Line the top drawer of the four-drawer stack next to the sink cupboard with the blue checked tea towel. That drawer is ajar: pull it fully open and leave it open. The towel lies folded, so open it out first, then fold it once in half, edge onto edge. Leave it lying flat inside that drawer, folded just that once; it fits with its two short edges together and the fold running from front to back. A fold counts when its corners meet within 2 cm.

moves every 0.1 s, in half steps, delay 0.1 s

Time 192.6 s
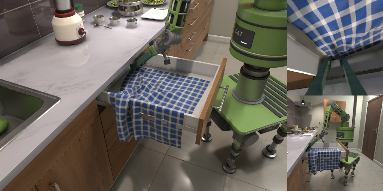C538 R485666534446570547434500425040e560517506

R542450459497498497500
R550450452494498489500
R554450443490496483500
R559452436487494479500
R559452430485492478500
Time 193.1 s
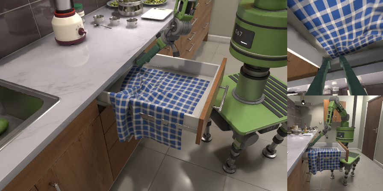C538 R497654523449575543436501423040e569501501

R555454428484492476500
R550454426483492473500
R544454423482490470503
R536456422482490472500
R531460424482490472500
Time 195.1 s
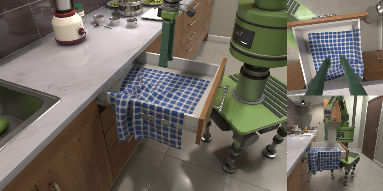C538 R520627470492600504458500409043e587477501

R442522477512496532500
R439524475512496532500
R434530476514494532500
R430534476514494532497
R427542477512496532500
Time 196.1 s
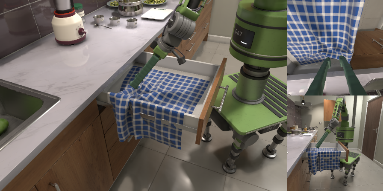C538 R488645459447582521465501407040e580503480

hold
hold
R473504521497500492500
R449510541496500485500
R437516549493500482500
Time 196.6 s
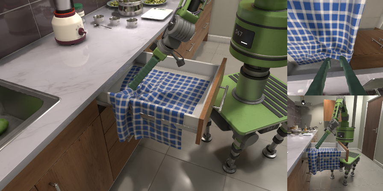C538 R485646461447582520465500406040e578504482

R442522547492500483500
R448540543494498489500
R457562538497498492500
R465572524
R474568515
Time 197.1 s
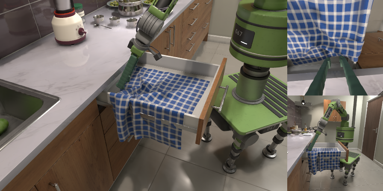C538 R470656473459590516465501406040e567515492

R483554508499500502500
R492538503
R498518499
R500506500
hold
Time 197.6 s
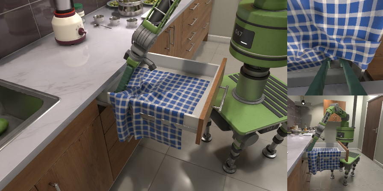C538 R466668475459590516465500406040e563527493

R500502500500500500460
hold
hold
hold
hold
hold
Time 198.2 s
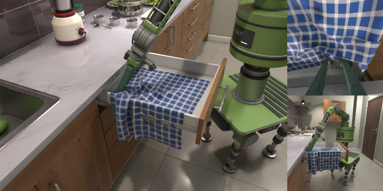C538 R466668475459590515465500406036e563527493

hold
hold
hold
hold
R500500500
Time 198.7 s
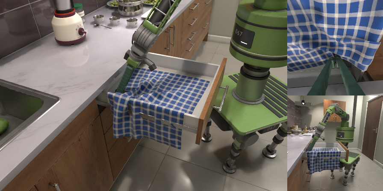C538 R466668475459590515465500406002e563527493

hold
hold
hold
hold
hold
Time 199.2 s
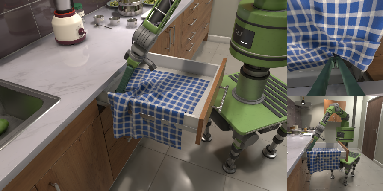C538 R466668475459590515465500406002e563527493

hold
hold
hold
hold
hold
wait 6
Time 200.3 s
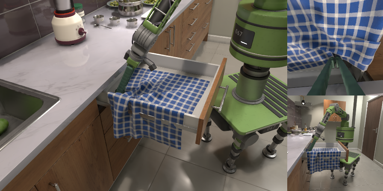C538 R466668475459590515465500406002e563527493

hold
R498494504505500513500
R496486505510502526500
R492482503512504532500
R485484504514504532500
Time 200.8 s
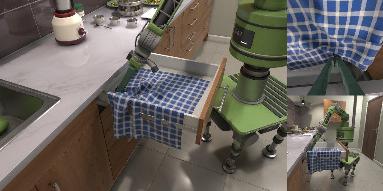C538 R466667476451585518465500406002e564525491

R476492509514504532500
R468498512511502529500
R468506512506502520500
R475510511504500511538
R486506507
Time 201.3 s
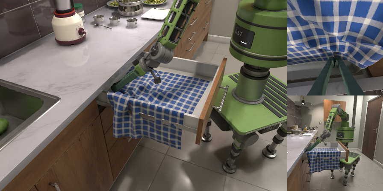C538 R460666478433568528462500408002e566532485

hold
hold
hold
hold
hold
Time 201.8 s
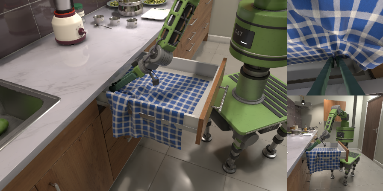C538 R458666479431567528462500407012e565534486

hold
hold
hold
R503496499
R518480493
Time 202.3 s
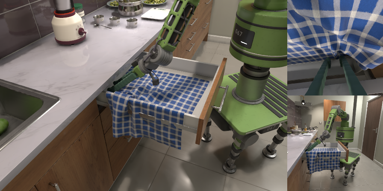C538 R458666479431567528462500407040e565534486

R537462486
R549452478499502497500
R554448476497502492500
R564446469494502484500
R571446463490502478500
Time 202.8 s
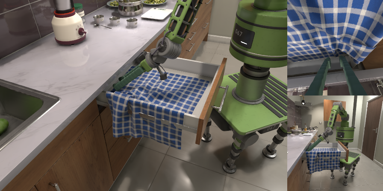C538 R468656475432568527462500407040e570521483

R575446459490504474500
R575448459489504469503
R572452460487502466500
R568454460485502465504
R562460459485504465500
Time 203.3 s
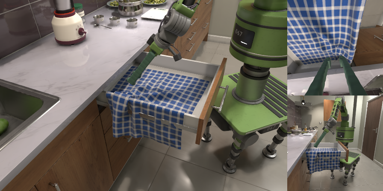C538 R487642464451584521461499408040e579499484

R557464460485504465506
R554466461485502465500
R556468461485502465500
R555466459485502465500
R552468462485502465503
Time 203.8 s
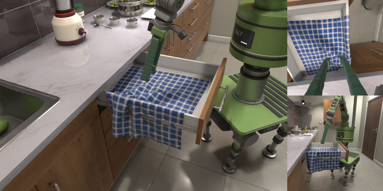C538 R503632454478597509458499409046e583490489

R542480468487500470500
R530494476490500478500
R517502486
hold
R502500501499500497500
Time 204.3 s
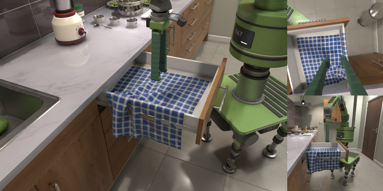C538 R513628447499600501457500410049e581491490

hold
hold
R516498488503486503500
R534498473506472507503
R541498466509466508500
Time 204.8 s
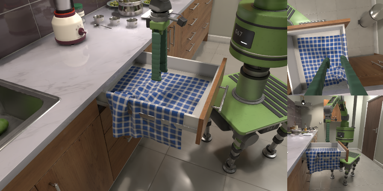C538 R515628446499600501461501408049e582491490

R539498467509464508504
R539496467508466508500
R540496468508466508500
R540498468510466507500
R539498467510466507500
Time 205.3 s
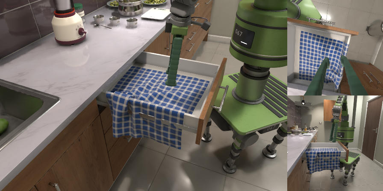C538 R526627437490599507492506400053e591486482

R540498468508466506500
R540496468508464508503
R540496468508466508500
R540498468508466508504
R538500469510466507500
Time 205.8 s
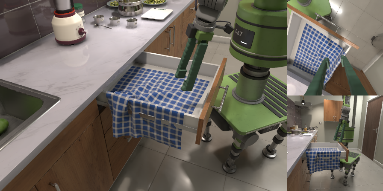C538 R537626428480597510524515404053e601483476

R538500469510466507500
R538502469510466507500
R536506472510466507500
R534508473512468507500
R534510473512468507500
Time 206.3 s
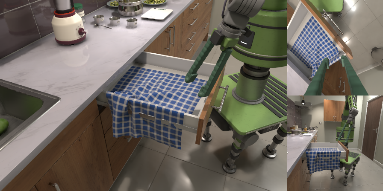C538 R547626420469595511552526419057e610482470

R533514475514468508500
R532516477514468508503
R530518476515468506500
R529518478516468507500
R528522482516468509500
